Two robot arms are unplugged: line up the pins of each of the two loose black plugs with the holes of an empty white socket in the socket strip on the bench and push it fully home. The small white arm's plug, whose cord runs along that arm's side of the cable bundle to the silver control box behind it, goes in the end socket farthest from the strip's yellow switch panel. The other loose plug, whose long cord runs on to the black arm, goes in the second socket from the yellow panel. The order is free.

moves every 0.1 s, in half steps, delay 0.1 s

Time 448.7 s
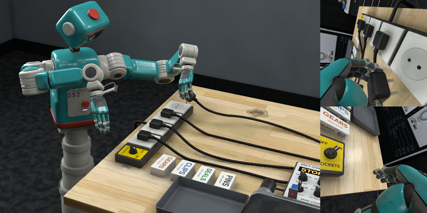C526 R457695621500600500533500406064t510492581i514569582m503570583r492570580l481569568e399670648 L526702696528595487542500591027t496488580i520454582m505449583r493445580l482452572e506702749

L463512515t519455469i496522492
L479508508
hold
L495498503i502525491r501506500
hold
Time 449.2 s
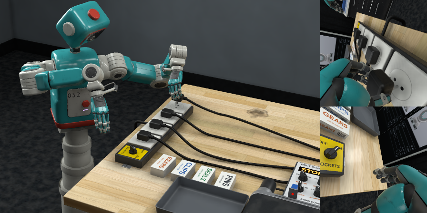C526 R458695621500600500533500406064t510492581i514569582m503570583r492570580l481569568e399670648 L519705699528595486543500590030t510488582i511448583m502449582r491450579l482452572e502707752

hold
Lt509456469i501526490m501514495
hold
hold
hold
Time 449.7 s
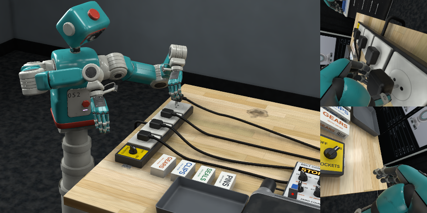C526 R458695621500600500533500406064t510492581i514569582m503570583r492570580l481569568e399670648 L518705699528595486543500590030t510488581i511448583m502449582r491450580l482452572e502707752

L496498502501500498500
L495500503501504493500
L495502503502508486500
L495504503503512484500
L495504503503510484500
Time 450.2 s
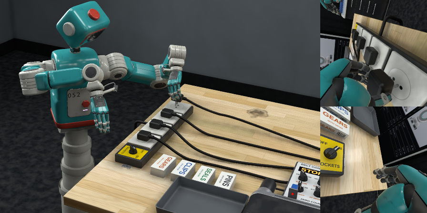C526 R458695621500600500533500406064t510492581i514569582m503570583r492570580l481569568e399670648 L518705699532594486546497589030t510488581i511448582m502449582r491450580l482452572e502708752

L496504502t507456470i502527490r500506499
L496502502
L496502502
L496504502i496525491
L496508502
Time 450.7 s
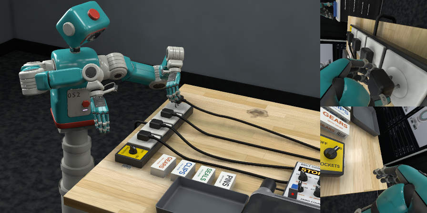C526 R458695621500600500533500406064t510492581i514569582m503570583r492570580l481569568e399670648 L518707699538591486550493587030t506489582i519450583m504449582r491449580l482452572e501709753

L497510503t513455469i495523492m499513496
hold
L499498502500500500500
hold
L497500500502500501500t512454468i496524491r501507499
